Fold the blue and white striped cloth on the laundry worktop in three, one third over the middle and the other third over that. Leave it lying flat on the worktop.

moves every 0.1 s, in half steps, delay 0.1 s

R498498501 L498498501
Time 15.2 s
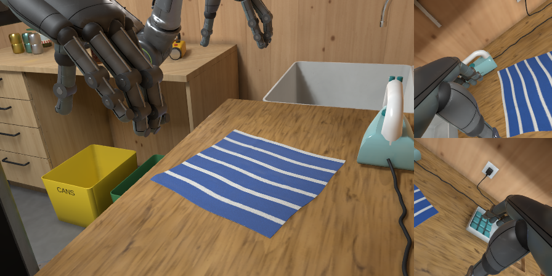C526 R468536350500600500591500458114t518487647i525624648m505625649r485625645l467623622e393549361 L512540456500600500409500542114t518513647i525376648m505376649r485375645l467377622e455551509

hold
Li501500500r500513501l500503501
Li502500500m501500500r500549492l502526508
Li503500500m502500500r502569465l507563495
R496498500 Lm502500500r503557437l509571461
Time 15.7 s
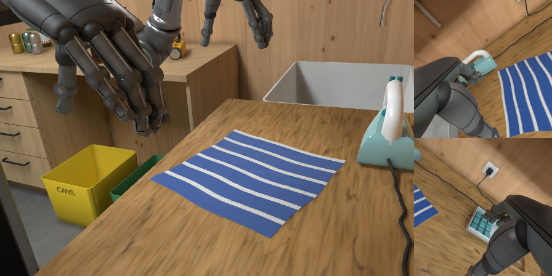C526 R468536350500600500591500458114t518487647i525624648m505625649r485625645l467623622e393549361 L512540456500600500409500542114t518513647i527376649m506376649r485427633l469410630e455551509

Lm502500500r503526446l506544446
Ll501511459
Lr500500493l500499485
Lr500500498l500498495
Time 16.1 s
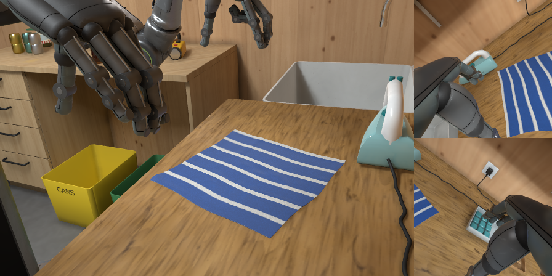C526 R468536350500600500591500458114t518487647i525624648m505625649r485625645l467623622e393549361 L512540456500600500409500542114t518513647i528376648m508376649r488453580l474454575e455551509

R498504501 L496504500l501499497
R498518501e500518500 L496518500l501500498e499518498
R498536501e500536500 L496536500l501500498e499536498
R498550501e500550500 L498548501e501550497
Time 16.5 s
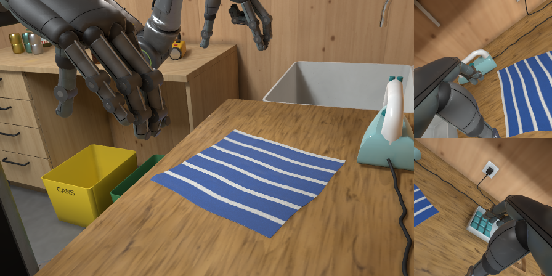C526 R468539350500600500591500458114t518487647i525624648m505625649r485625645l467623622e393551361 L511543456500600500409500542114t518513647i528376648m508376649r488453579l475454572e454554509

R498550501e503552496 L500550500l500500499e504552498
R498538501e503542496 L498538501e505542497
hold
hold
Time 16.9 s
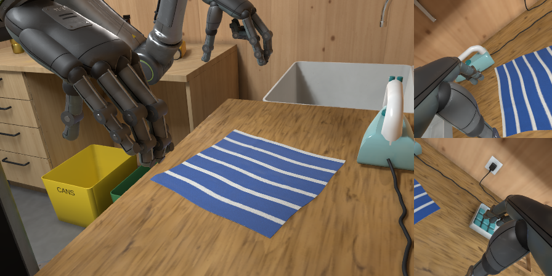C526 R468546350500600500591500458114t518487647i525624648m505625649r485625645l467623622e393559361 L512550456500600500409500542114t518513647i528376648m508376649r488453579l475454571e455561509

R496500500
hold
hold
hold
hold
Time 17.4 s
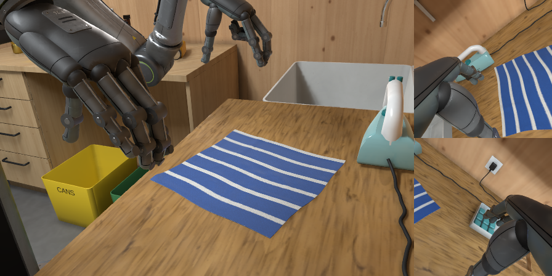C526 R468546350500600500591500458114t518487647i525624648m505625649r485625645l467623622e393559361 L511550456500600500409500542114t518513647i528376648m508376649r488453579l475454571e455561509

L500514462500514500500t500497501i500505501m500503500
L501528427500530500500t500494501i500509501m500506500
L502540395500542500500t500491501i500511500m500509500
L501544385499546498500t500490500i500510500m500510500
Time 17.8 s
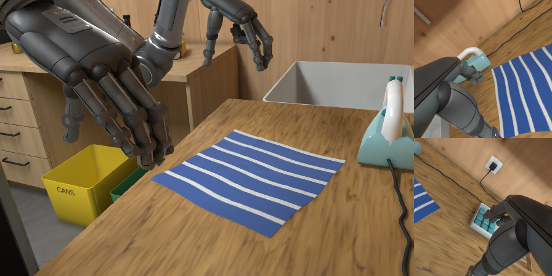C526 R468546350500600500591500458114t518487647i525624648m505625649r485625645l467623622e393559361 L512553449499600500413499550108t518508648i528384650m508380649r488453579l475454571e453562502

L502546382499548498500t500490500i500509500m500511500
L502546382499548498500t500490500i500510500m500511500
L502546382497548499500t500490500i500510500m500511500
L502546382497548499500t500489500i500511500m500510500
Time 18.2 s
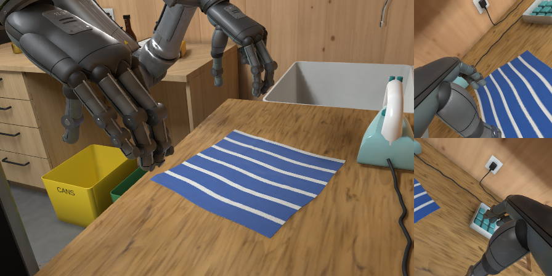C526 R468546350500600500591500458114t518487647i525624648m505625649r485625645l467623622e393559361 L513560430499600501430499571082t518495648i528397649m508394649r488453579l475454571e450562491

L502546382497548499500t500489500i500511500m500510500
L502546382496548497500t500490500i500511500m500511500
L502546382496548497500t500490500i500505500m500511500
L502546382496548497500t500491500i500505500m500505500
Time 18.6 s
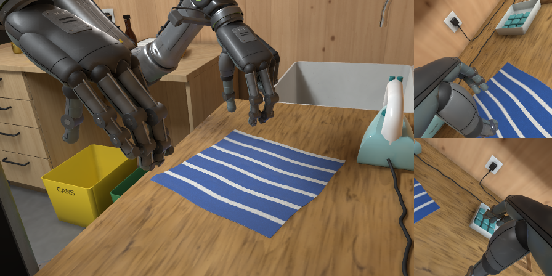C526 R468546350500600500591500458114t518487647i525624648m505625649r485625645l467623622e393559361 L514568411499600501451499587055t518482648i528411649m508408649r488453579l475454571e450557480

L503546384497548499500t500497500i500504500m500505500
L501546385497548499500t500497500
L502542395497544499500m500502500
L501536407496538497500t500490498i500505499m500504499r500499498l500500498
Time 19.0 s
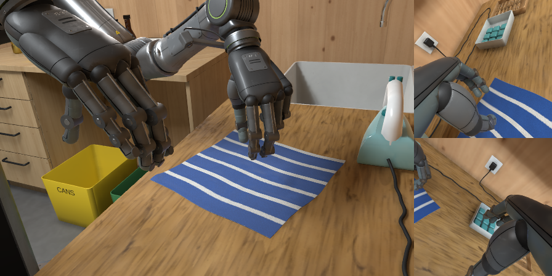C526 R468546350500600500591500458114t518487647i525624648m505625649r485625645l467623622e393559361 L514576392499600501476499597043t518476648i528415649m508414649r488453579l475454571e453547469

L501530422496532497500t500498500i500500499m500501500r500499500l501500500
L501518449497522499500i500499500
L499508474497512499500r500500501l500500501
hold
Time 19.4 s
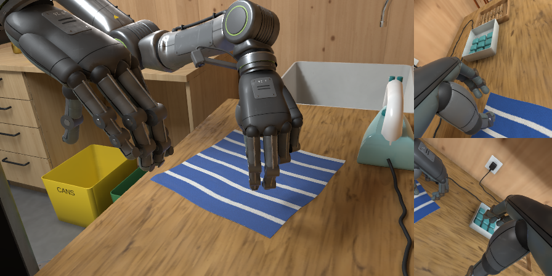C526 R468546350500600500591500458114t518487647i525624648m505625649r485625645l467623622e393559361 L515581380499600501493499600039t518472648i528416649m508416649r488452579l475454571e456538463

hold
hold
hold
hold
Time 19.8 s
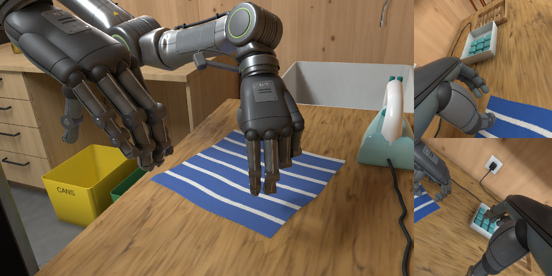C526 R468546350500600500591500458114t518487647i525624648m505625649r485625645l467623622e393559361 L515581379500600500494500600040t518473648i528415649m508416649r488452579l474454571e456538463

hold
L495496504
hold
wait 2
L497502504
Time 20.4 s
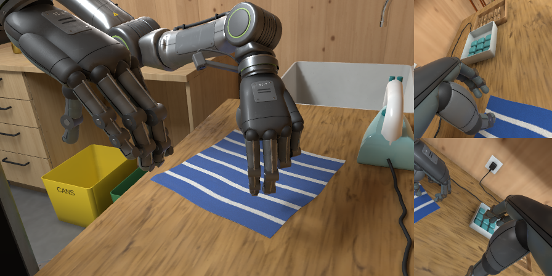C526 R468546350500600500591500458114t518487647i525624648m505625649r485625645l467623622e393559361 L515581380500600500494500600040t518473648i528415649m508416649r488452579l474454571e456539463

L498530501
L500560500
L501572497
L505566496
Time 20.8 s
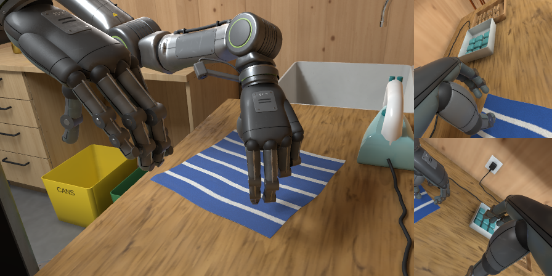C526 R468546350500600500591500458114t518487647i525624648m505625649r485625645l467623622e393559361 L515589379500600500494500600040t518473648i528415649m508416649r488452579l474454571e455539463

L506552493
L505538491
L505528491
L506516489
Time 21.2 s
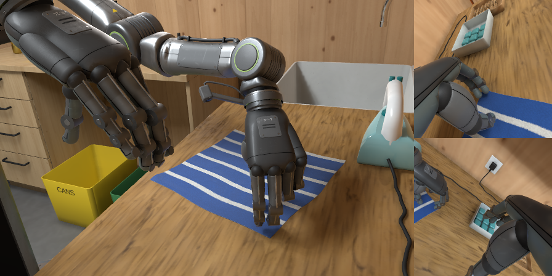C526 R468546350500600500591500458114t518487647i525624648m505625649r485625645l467623622e393559361 L516596377500600500494500600040t518473648i528415649m508416649r488452579l474454571e456535460

L504508494
hold
hold
hold
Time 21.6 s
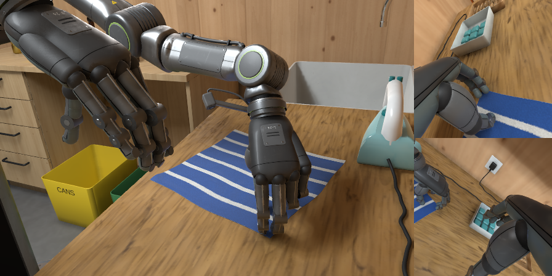C526 R468546350500600500591500458114t518487647i525624648m505625649r485625645l467623622e393559361 L517598376500600500494500600040t518473648i528415649m508416649r488452579l474454571e458531458

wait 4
L494496505
L492494506
hold
hold
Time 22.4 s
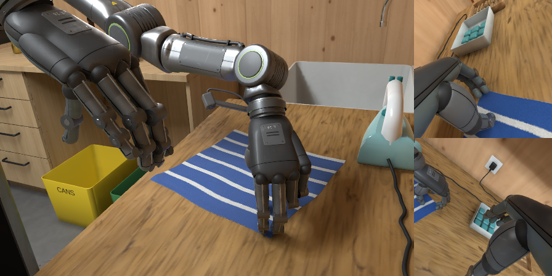C526 R468546350500600500591500458114t518487647i525624648m505625649r485625645l467623622e393559361 L517598376500600500494500600040t518473648i528415649m508416649r488452579l474454571e457532459

hold
hold
L498504501
L499508498
L499508498
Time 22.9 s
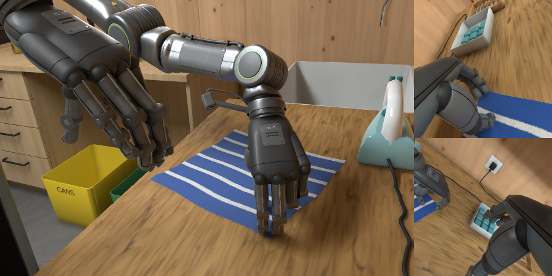C526 R468546350500600500591500458114t518487647i525624648m505625649r485625645l467623622e393559361 L517598376500600500494500600040t518474648i528416649m508416649r488452579l474454571e458530458

hold
hold
hold
Lt499498499
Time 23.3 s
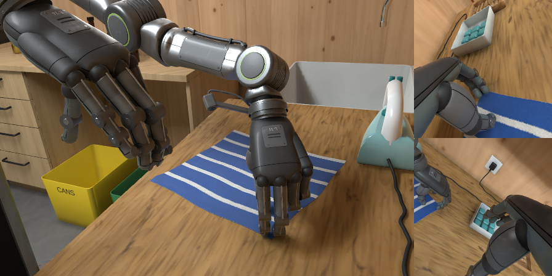C526 R467546350500600500591500458114t518487647i525624648m505625649r485625645l467623622e393559361 L518598375500600500494500600040t519474648i528416649m508416649r488452579l474454571e459526456

Lm500499500
Lt499496499i500501500m500501500
L493504510t500496500i500504500m500504500
L492500512
L493500514t500497500i500504500m500504500
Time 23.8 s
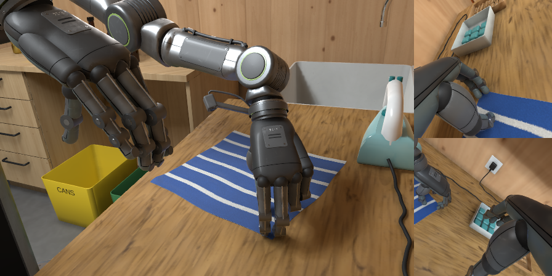C526 R468546350500600500591500458114t518487647i525624648m505625649r485625645l467623622e393559361 L518598375500600500494500600035t518471647i528418649m508419649r488452579l474454571e459527457

L493500514t500497500i500504500m500504500
L493500514t500497500i500504500m500504500
L493500514i500504500m500504500
L493500514t500497500i500504500m500504500
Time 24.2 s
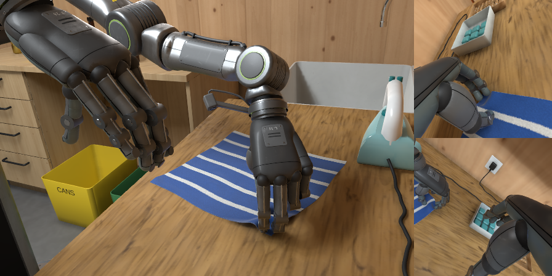C526 R468546350500600500591500458114t518487647i525624648m505625649r485625645l467623622e393559361 L518598376500600500494500600026t518467647i528423649m508424649r488452579l474454571e458530458

L493500514i500504500m500504500
Lt500497500i500504500m500504500
L492500512t500497500i500504500m500504500
L493500510i500504500m500504500
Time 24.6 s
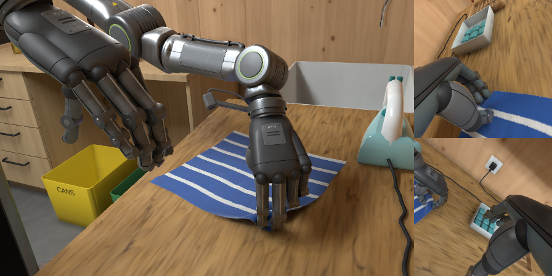C526 R468546350500600500591500458114t518487647i525624648m505625649r485625645l467623622e393559361 L518598377500600500494500600018t518464647i528428649m508428649r488452579l474454571e457533460

Lt500497500i500504500m500504500
Li500504500m500504500
Lt500497500i500504500m500504500
Lt500497500i500504500m500504500
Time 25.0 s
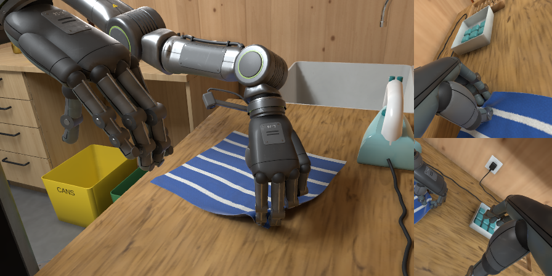C526 R468546350500600500591500458114t518487647i525624648m505625649r485625645l467623622e393559361 L518598378500600500494500600010t518461647i528433649m508434649r488452579l474454571e457533460

Lt500496500i500504500m500504500
Li500504500m500504500
Lt500496500i500504500m500504500
Lt500496500i500504500m500504500
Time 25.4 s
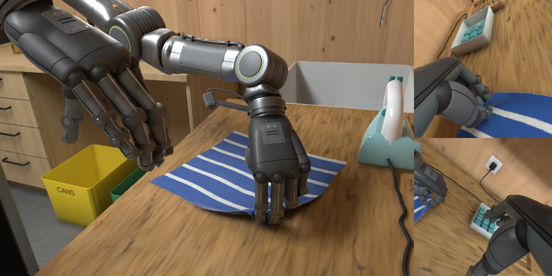C526 R468546350500600500591500458114t518487647i525624648m505625649r485625645l467623622e393559361 L518598378500600500494500600001t518458648i528438649m508439649r488452579l474454571e457533460

Lt500496500i500505499m500504500
Lt500495500
Lt500494500
Lt500496499i499501500
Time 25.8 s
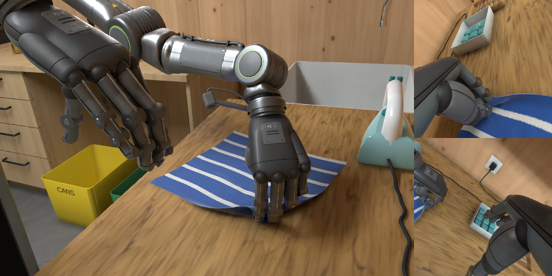C526 R468546350500600500591500458114t518487647i525624648m505625649r485625645l467623622e393559361 L518598378500600500494500600000t518456649i529441649m508441650r488452579l474454571e457533460

Lt501490497i498504499m499506498r500500498l501500498
Lt501485494i497507497m499508496r500500496l501499497
Lt501483494i498508497m499509496
L494496507500496500500m499508496r500500496l501499497
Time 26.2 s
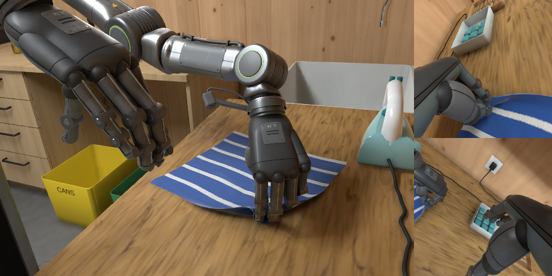C526 R468546350500600500591500458114t518487647i525624648m505625649r485625645l467623622e393559361 L518598378500600500494500600000t518456648i528441649m508442650r488452576l475453569e457533460

L492480512500492500500r500500497l501499497
L492464517500486500500r500500497
L492450526500480500500r500499497l500500497
L494446534500476500500r500499497l500500497
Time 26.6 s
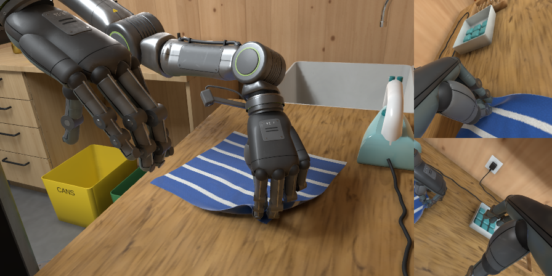C526 R468546350500600500591500458114t518487647i525624648m505625649r485625645l467623622e393559361 L517595379500600500489500599000t518456648i529442649m507442650r488452572l475452565e455540463

L495446546500472500500r500499497
L497454550500472500500r500499497l500499497
L498470538
Lr499499498
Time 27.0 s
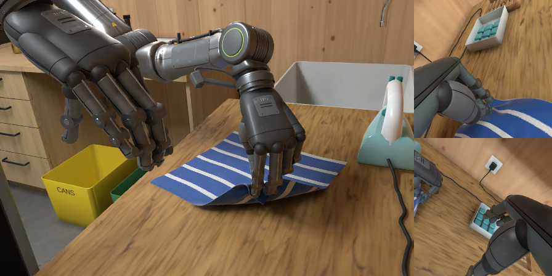C526 R468546350500600500591500458114t518487647i525624648m505625649r485625645l467623622e393559361 L517587385501600499474501597000t518456648i529442649m507442650r489451568l474451562e451548468

Lr499498499l500499499
hold
Lr500499499
hold
hold
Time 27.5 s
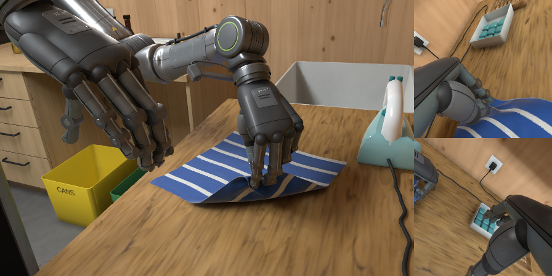C526 R468546350500600500591500458114t518487647i525624648m505625649r485625645l467623622e393559361 L517586387500600500472500596000t518456648i529442649m507442650r488449566l474450560e451549468

hold
L501498502
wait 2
L498498501
hold
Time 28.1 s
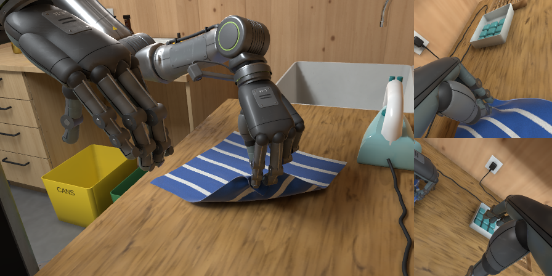C526 R468546350500600500591500458114t518487647i525624648m505625649r485625645l467623622e393559361 L517586387500600500472500596000t518456648i529442649m507442650r488449566l474450560e451548468

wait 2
L482486524500488500500
L468474546500476500500
L452470567500466500500
L439470577500462500500
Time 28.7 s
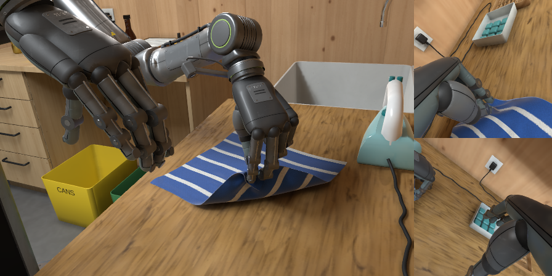C526 R468546350500600500591500458114t518487647i525624648m505625649r485625645l467623622e393559361 L514584392501600500463500593000t518456648i529442649m507442650r488449566l474450560e446555471

L431476579499458503500
L425480577496456506500
L426484569493456510500
L430488563492460512500
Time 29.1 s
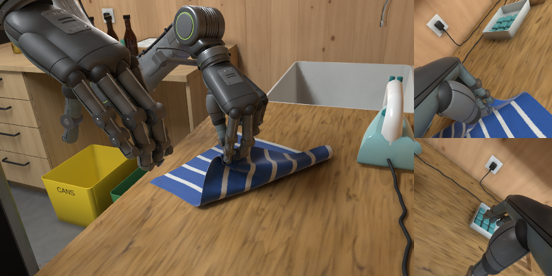C526 R468546350500600500591500458114t518487647i525624648m505625649r485625645l467623622e393559361 L503580404499600497442502581000t518456648i529442649m507442650r488449566l474450560e433567475

L445492548492468512500
hold
hold
hold
